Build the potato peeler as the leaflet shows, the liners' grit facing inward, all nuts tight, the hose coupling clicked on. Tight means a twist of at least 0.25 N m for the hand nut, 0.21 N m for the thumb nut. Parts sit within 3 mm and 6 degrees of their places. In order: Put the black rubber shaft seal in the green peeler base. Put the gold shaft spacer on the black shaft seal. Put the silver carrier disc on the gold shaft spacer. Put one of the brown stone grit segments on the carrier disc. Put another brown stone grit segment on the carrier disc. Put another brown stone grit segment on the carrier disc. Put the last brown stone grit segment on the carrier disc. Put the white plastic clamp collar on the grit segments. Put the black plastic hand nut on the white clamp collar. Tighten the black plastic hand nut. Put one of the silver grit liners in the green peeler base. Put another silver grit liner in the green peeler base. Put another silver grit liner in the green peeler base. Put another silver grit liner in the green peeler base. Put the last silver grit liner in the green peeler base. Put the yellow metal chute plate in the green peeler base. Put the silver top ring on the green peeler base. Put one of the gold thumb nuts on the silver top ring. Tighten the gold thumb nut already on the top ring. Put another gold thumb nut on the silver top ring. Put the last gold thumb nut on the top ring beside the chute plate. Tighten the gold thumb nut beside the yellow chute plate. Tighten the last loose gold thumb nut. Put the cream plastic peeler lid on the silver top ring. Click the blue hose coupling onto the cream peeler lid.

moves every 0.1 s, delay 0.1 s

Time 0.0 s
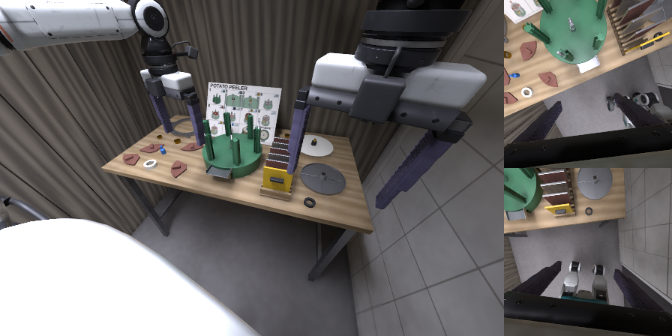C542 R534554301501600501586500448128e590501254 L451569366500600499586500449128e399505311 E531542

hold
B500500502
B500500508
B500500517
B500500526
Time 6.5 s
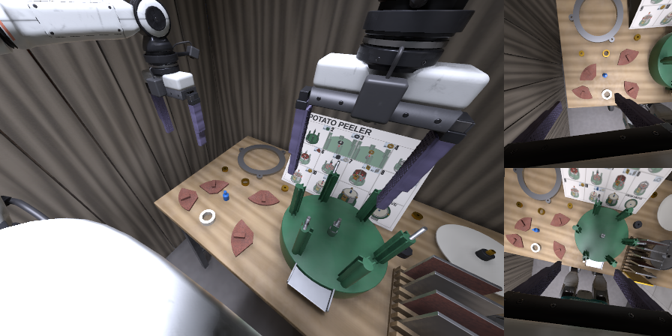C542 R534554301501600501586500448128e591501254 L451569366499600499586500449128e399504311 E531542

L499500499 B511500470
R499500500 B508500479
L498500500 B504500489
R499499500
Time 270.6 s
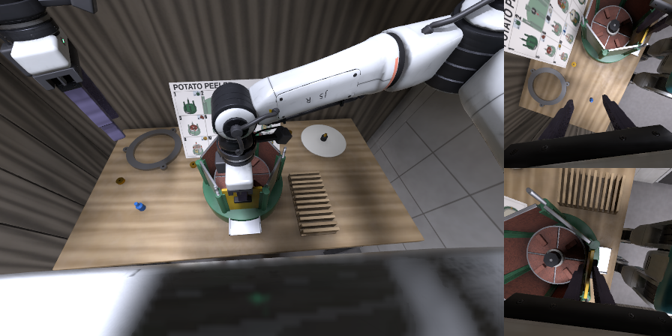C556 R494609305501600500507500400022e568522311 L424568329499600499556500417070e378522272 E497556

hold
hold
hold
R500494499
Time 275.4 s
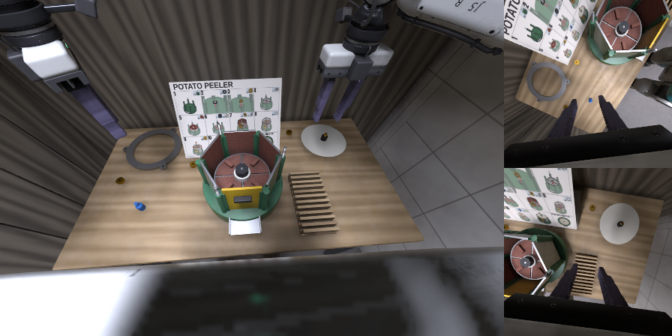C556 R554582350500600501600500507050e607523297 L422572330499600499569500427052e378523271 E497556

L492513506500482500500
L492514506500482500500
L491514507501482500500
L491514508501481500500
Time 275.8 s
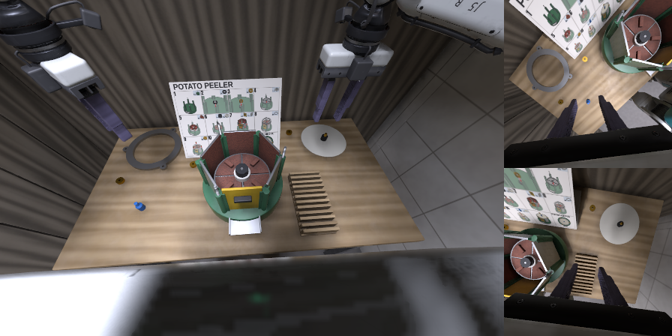C556 R554582350500600501600500507050e607523297 L418578333499600499586500449052e377526271 E497556

L492514508500481500500
L492514507500482500500
L493513507500482500500
L493514507500482500500
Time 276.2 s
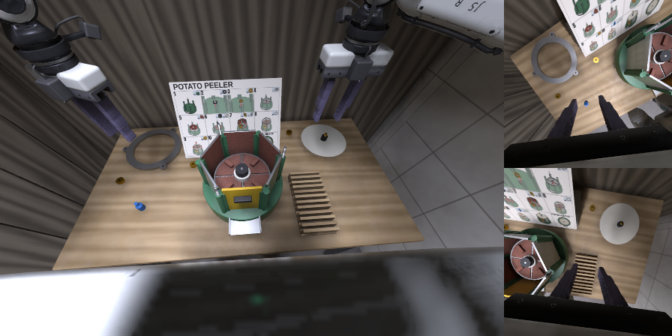C556 R554582350500600501600500507050e607523297 L414584337500600499597500475052e377528271 E497556

L493514507500482500500e500501500
L492514507501482500500
L492513507501482500500
L492514507500482500500
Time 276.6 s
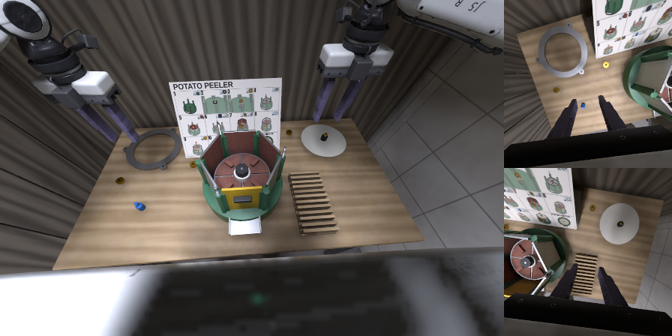C556 R554582350500600501600500507050e607523297 L411590340500600500600500503052e377529272 E497556

L493514507500482500500
L493513507500482500500
L492513507500482500500
L492513507500481500500
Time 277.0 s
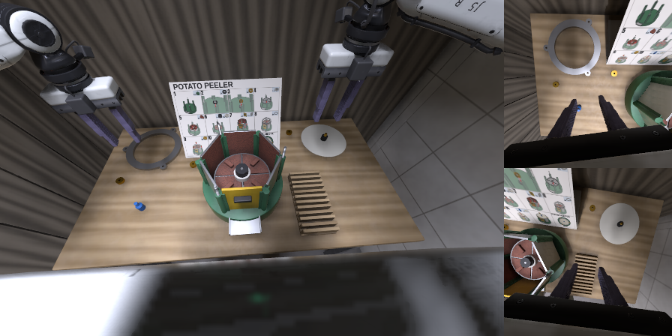C556 R554582350500600501600500507050e607523297 L406597343501600499594500534052e378532273 E497556

L492514508501481500500
L492514508501482500500
L492514507500482500500
L492514507500482500500e503501503
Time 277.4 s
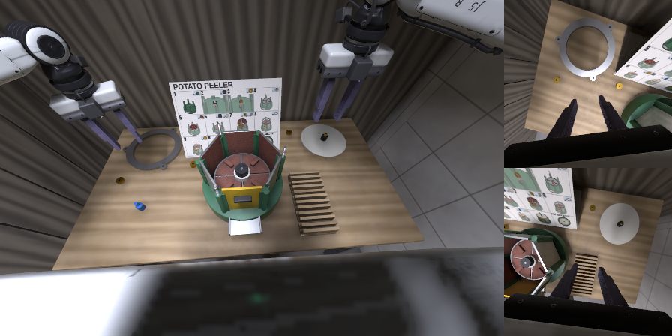C556 R554582350500600501600500507050e607523297 L403602346501600499583500557052e379534274 E497556

L492513507500482500500
L493512508500482500500
L493513507500482500500
L492513507501482500500
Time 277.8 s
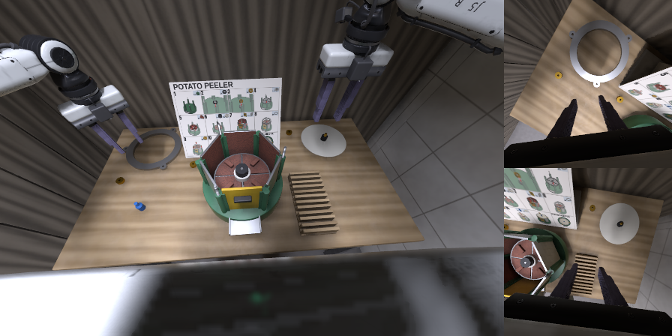C556 R554582350500600501600500507050e607523297 L399609349501600499561500579052e381536276 E497556

L491514507501482500500
L491514507500482501500
L492515507500482501500
R500500501 L492514507500481500500
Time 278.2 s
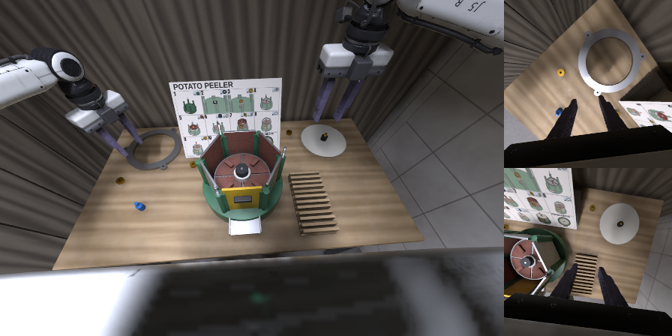C556 R554582350500600501600500507050e607523297 L396615352501600500536500593052e382538278 E497556

L492514507501481500500
L492514507501482500500
L492515507500482500500
L492517507500482500500e507505507
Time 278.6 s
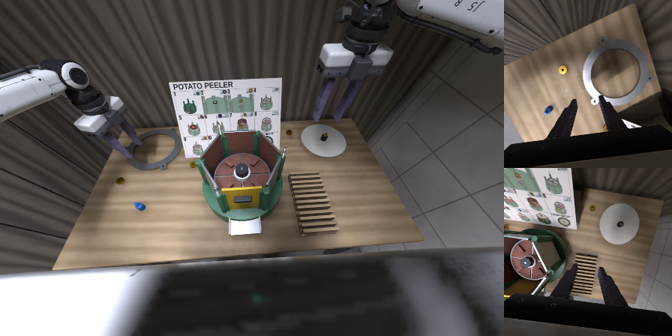C556 R554582350500600501600500507050e607523298 L393621354501600500512500599052e385542281 E497556

L493526505500485500500e507508506
Re500497500 L494534504501488500500
L496536502501492500500
L499533501
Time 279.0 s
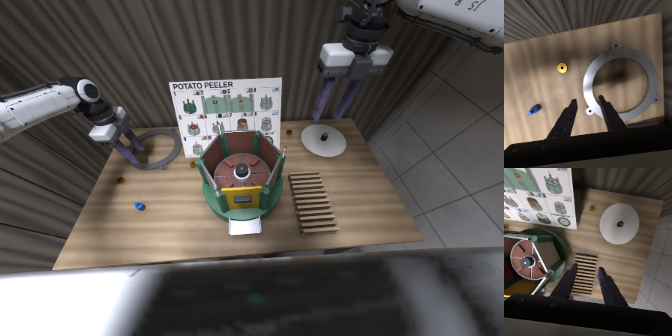C556 R554583350500600501600500507050e607523298 L390637356502600500493500600052e389547284 E497556

L500530500500499501500
L500526501
L499523501
L500521501
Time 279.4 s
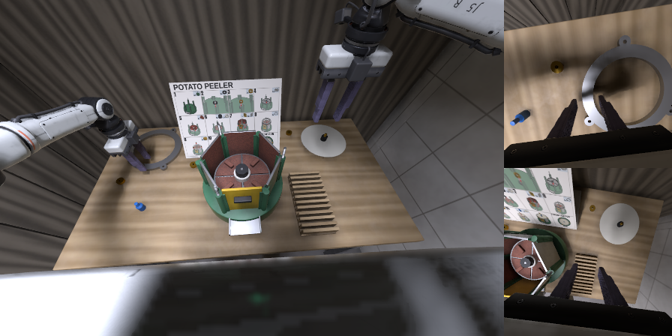C556 R554583350500600501600500507050e607523297 L390647356501600500492500600052e393554286 E497556

L501516500
L500510500
L500505500
hold
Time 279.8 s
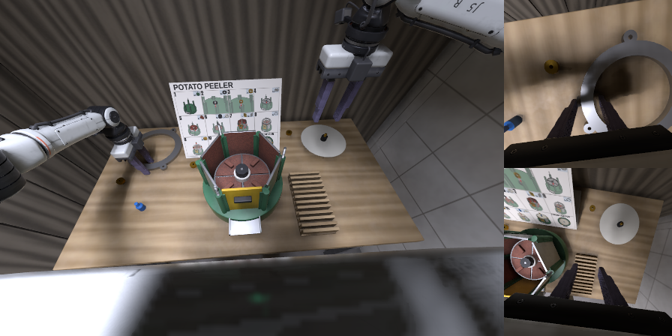C556 R554583350500600501600500507050e607523297 L390652356501600500492500600052e395557287 E497556

hold
L500500500500500500460
L500500500500500500460
L500500500500500500460
hold
L500500500500500500460
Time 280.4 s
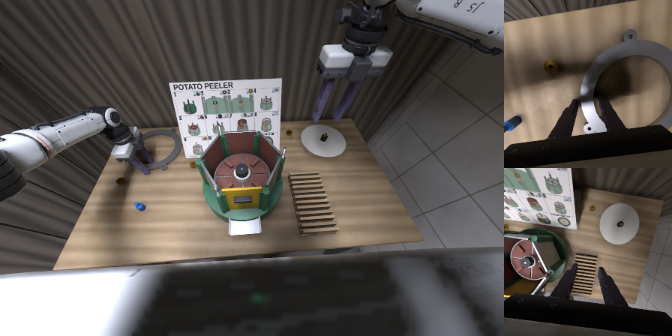C556 R554583350500600501600500507050e607523297 L390652356501600500492500600027e395556287 E497556

L500500500500500500473
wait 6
L500496500
L500491500
L500486501
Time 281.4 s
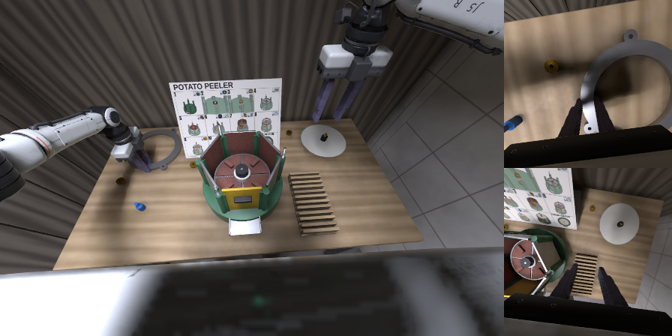C556 R554583350500600501600500507050e607523297 L390651355501600499492501600027e395556286 E497556

L500483502
L499483502
L499483501502500500500
L500486502
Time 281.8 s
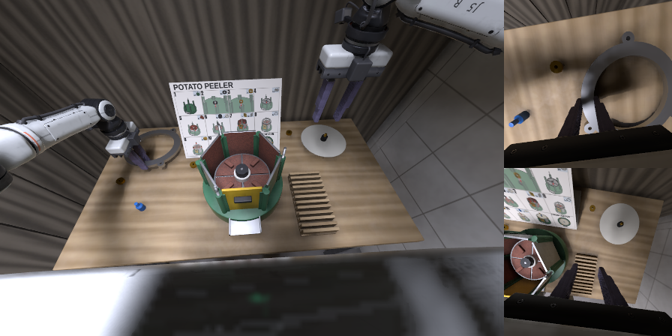C556 R554583350500600501600500507050e607523297 L390644355501600499493501600028e392552285 E497556

L500490501
L500494500
hold
L500498501
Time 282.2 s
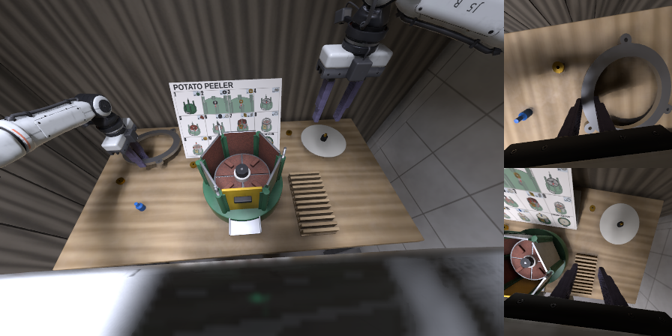C556 R554583350500600501600500507050e607523297 L390642355501600500492500600028e391551285 E497556

hold
L500498501502500500500
hold
hold
hold
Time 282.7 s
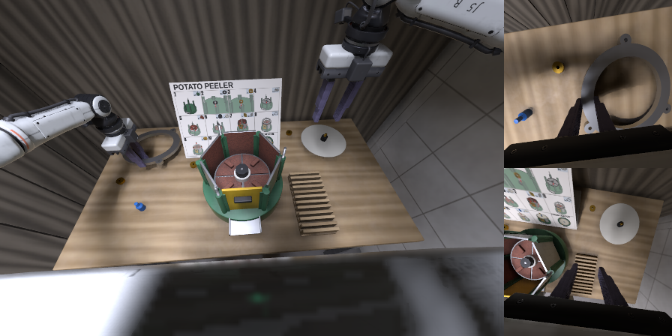C556 R554583350500600501600500507050e607523297 L390642356501600500492500600028e391551284 E497556

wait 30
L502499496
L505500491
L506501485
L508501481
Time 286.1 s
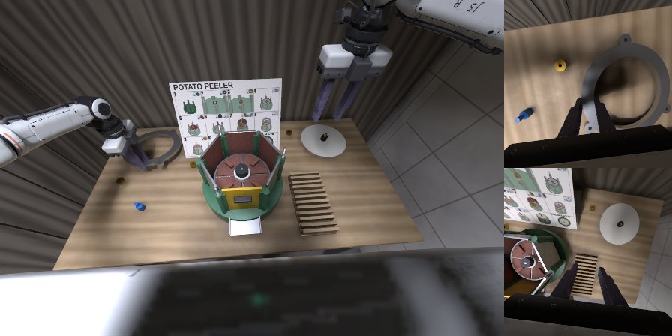C556 R554583350500600501600500507050e607523297 L392642352501600502492499600028e387551281 E497556

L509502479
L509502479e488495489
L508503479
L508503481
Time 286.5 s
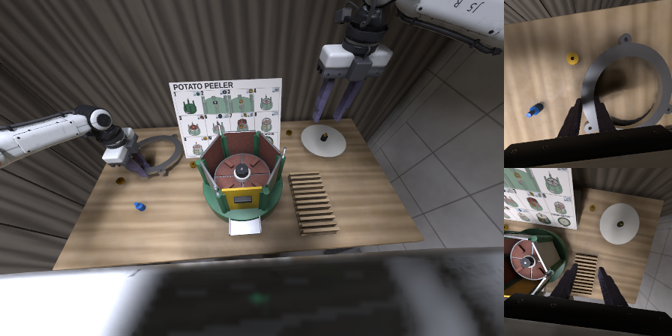C556 R554583350500600501600500507050e607523297 L396644342500600502492498600028e381549275 E497556

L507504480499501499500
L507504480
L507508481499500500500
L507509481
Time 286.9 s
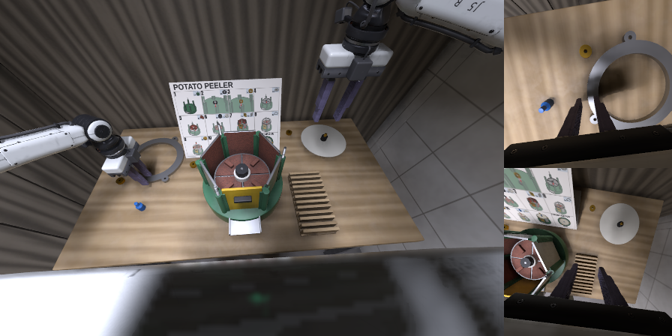C556 R554583350500600501600500507050e607523297 L399646334501600501493499600012e377549270 E497556

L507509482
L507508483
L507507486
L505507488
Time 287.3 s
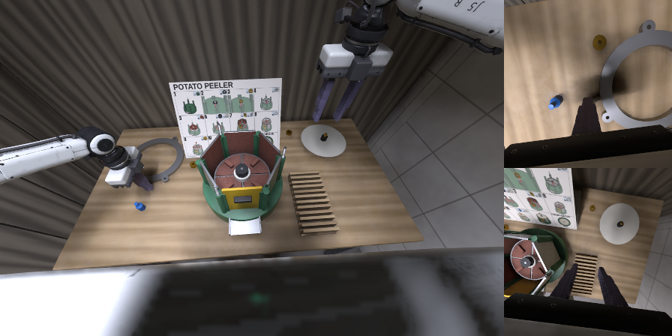C556 R554583350500600501600500507050e607523297 L402649328501600501493499600000e375549266 E497556

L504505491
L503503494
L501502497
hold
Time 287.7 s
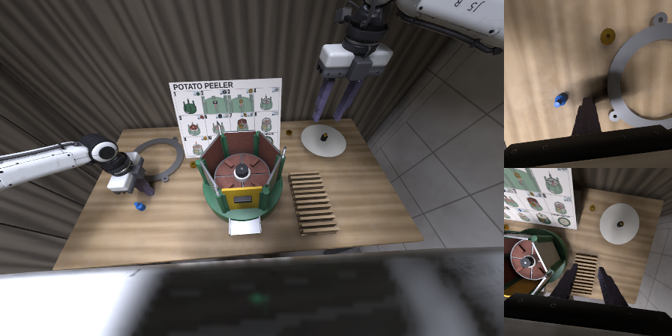C556 R554583350500600501600500507050e607523297 L403651325501600501493499600000e375550265 E497556

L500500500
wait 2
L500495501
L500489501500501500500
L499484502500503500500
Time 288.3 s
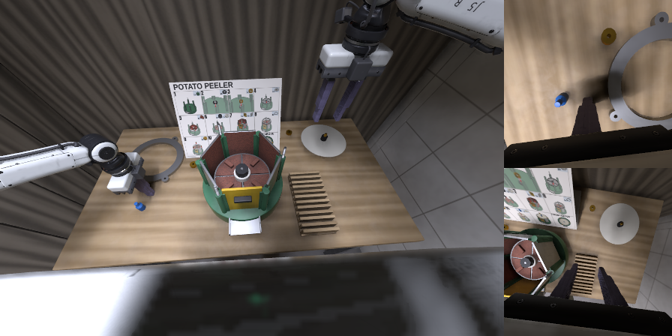C556 R554583350500600501600500507050e607523297 L403650325501600501493499600000e374549264 E497556

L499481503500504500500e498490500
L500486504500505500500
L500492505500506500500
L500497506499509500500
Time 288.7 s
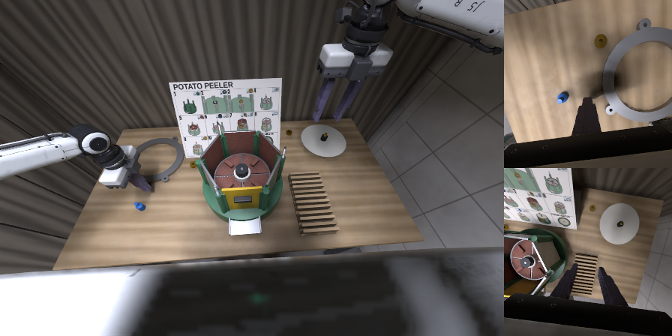C556 R554583350500600501600500507050e607523297 L403643326501600501500499600000e374546265 E497556

L500499508500511500500
L500500509500513500500
L500500510500516500500
L499501512500517500500
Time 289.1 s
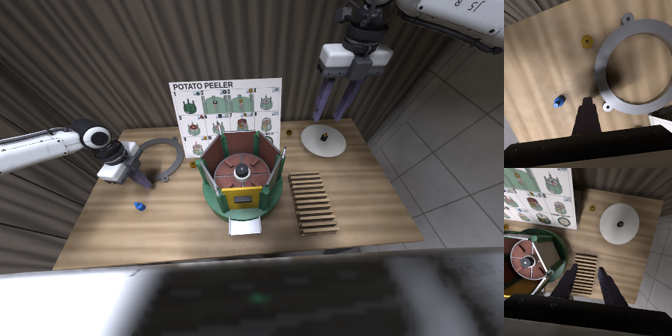C556 R554582350500600501600500507050e607523297 L403642330501600500518500598000e375547267 E497556

L499501512500518500500
L499501512500518500500
L499501513500517500500
L499500513500517501500
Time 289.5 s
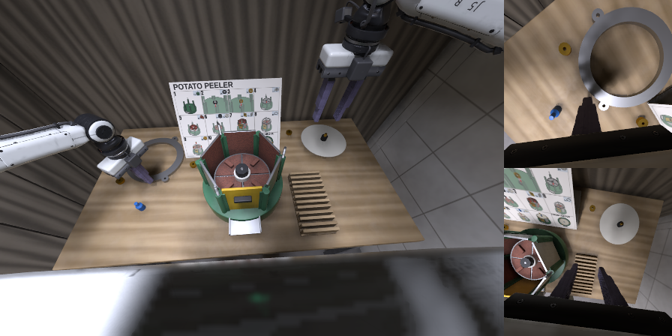C556 R554582350500600501600500507050e607523297 L402643336501600500544500590000e378548272 E497556

L500500513501518501500
L499499513501518500500
L499500512500518500500e507498510
L499500512500517500500
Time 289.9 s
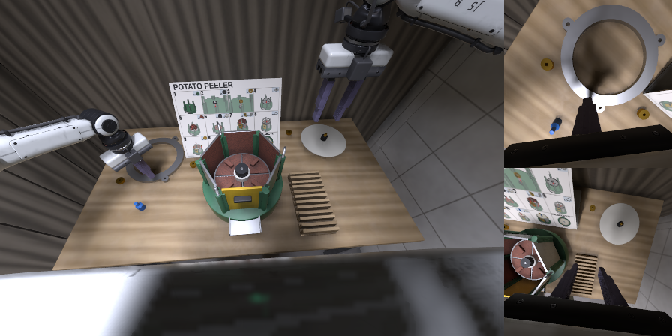C556 R554582350500600501600500507050e607523297 L402643342501600500566500575000e381548276 E497556

L499500513500517500500
L499500512500516500500
L500500511500515500500
L499500509501513500500
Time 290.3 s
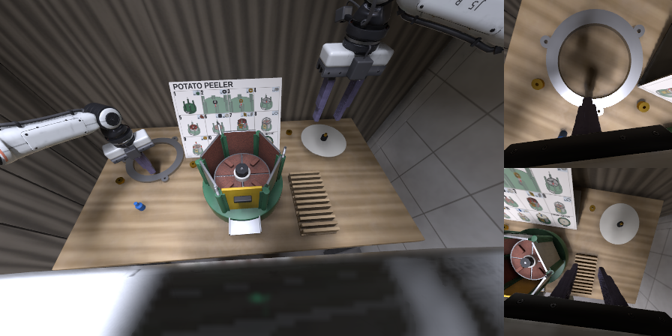C556 R554582350500600501600500507050e607523297 L402643347501600499583500556000e385549280 E497556

L499500508501511500500
L499502506500509500500
L500504505500507501500
R500500500 L500510503500504501500
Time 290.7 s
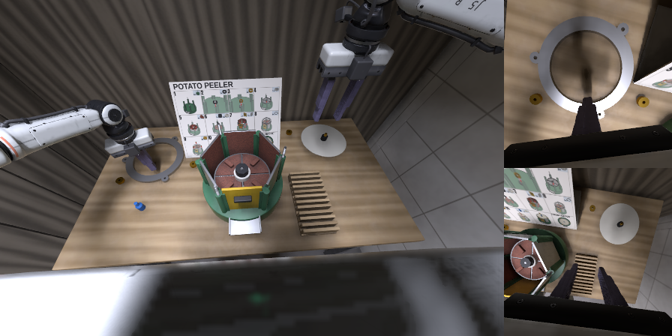C556 R554582350500600501600500507050e607523297 L401643351501600499591499542000e387550282 E497556

L499516501
L500517500
L500513500
L502508497
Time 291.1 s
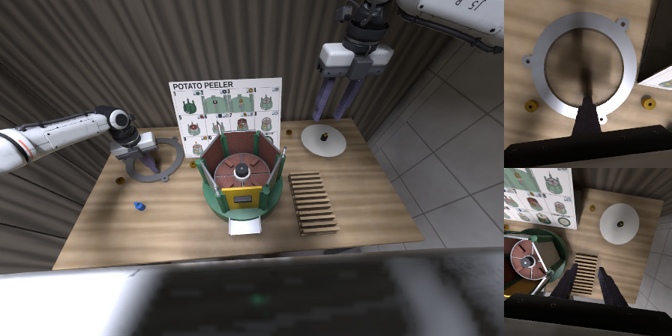C556 R554582350500600501600500507050e607523297 L401649351500600499592500540000e389553283 E497556

L504503493
L505501488
L506500485
L507501482e490494491
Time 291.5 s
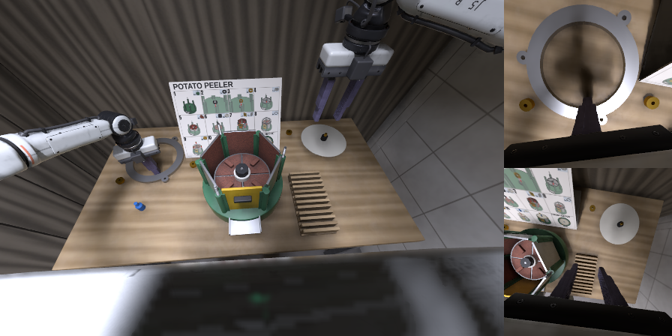C556 R554582350500600501600500507050e607523297 L403651348500600500592500540000e386553280 E497556

L508500481
L508500482
L508500482
L508501482499501499500
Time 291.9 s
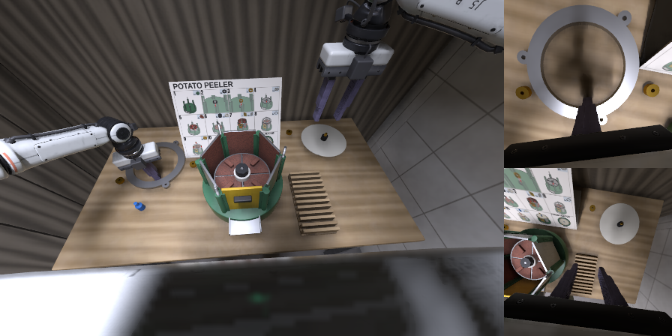C556 R554582350500600501600500507050e607523297 L406650341500600500592500540000e382551276 E497556

L507501483
L505501485
L504501489
hold
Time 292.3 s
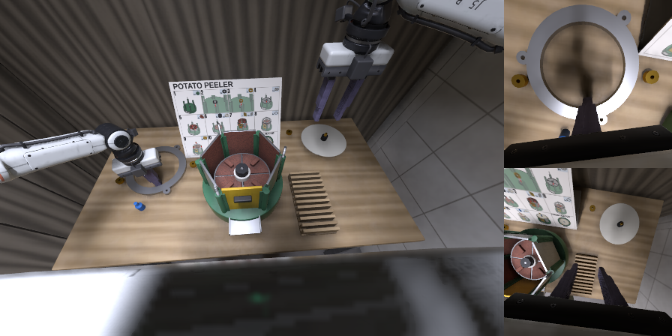C556 R554582350500600501600500507050e607523297 L409651335501600500592499539000e380550273 E497556

hold
L500500499
L500500499
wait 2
L500495500
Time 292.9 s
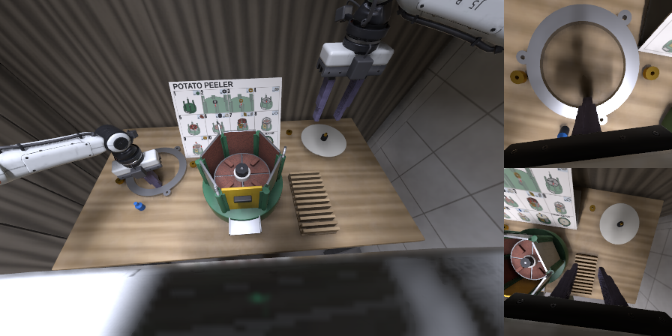C556 R554582350500600501600500507050e607523297 L409651334501600500592499539000e380550273 E497556

L500489500500500500540
L499481502500500500540
L498477504500502500540
L497478506500507500540
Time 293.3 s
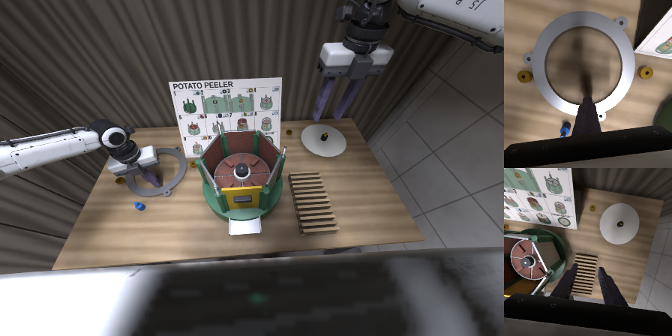C556 R554582350500600501600500507050e607523297 L408643335501600500593499538010e378547272 E497556

L497482506500513500540
L497484507500516500500e501491504
L497485507500516500500
L497485507500515500500
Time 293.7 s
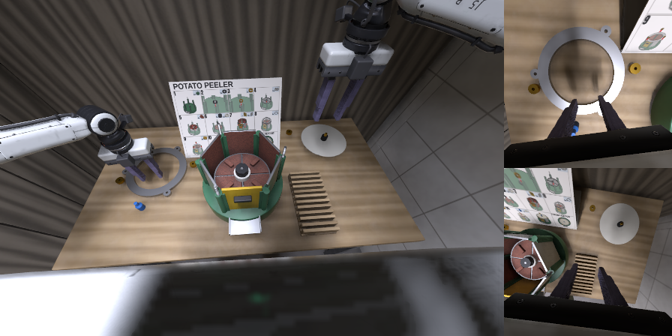C556 R554582350500600501600500507050e607523297 L407636337501600500599499517050e378544272 E497556

L497486507500514500500
L498489506500512500500
L499491504500510500500
L498492503500508500500
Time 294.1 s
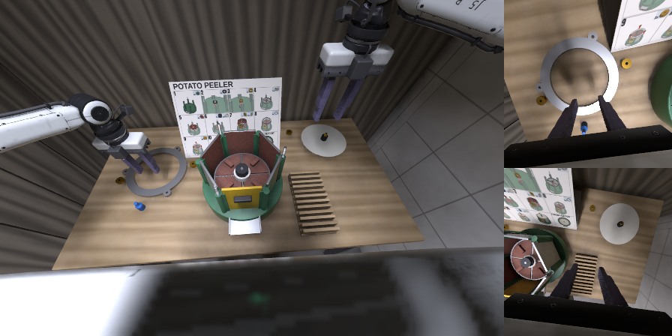C556 R554582350500600501600500507050e607523297 L406631340501600500600499498050e378542273 E497556

L498493503500507501500
L499496502500505501500
L499498502500503500500
L499499501
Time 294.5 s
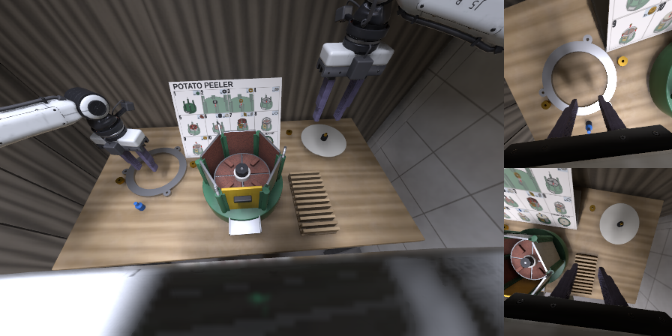C556 R554582350500600501600500507050e607523297 L406629341500600500599500490050e378542273 E497556

hold
hold
B500500505
B500500517
B500500534
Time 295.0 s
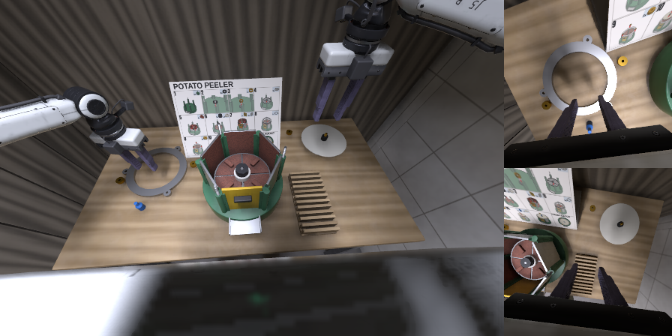C556 R554582350500600501600500507050e606523298 L406628341500600500599500490050e378542272 E497556

R498500500 L498501499 B500500550
B500500560
R498500500 L499500499 B500500563
B500500560
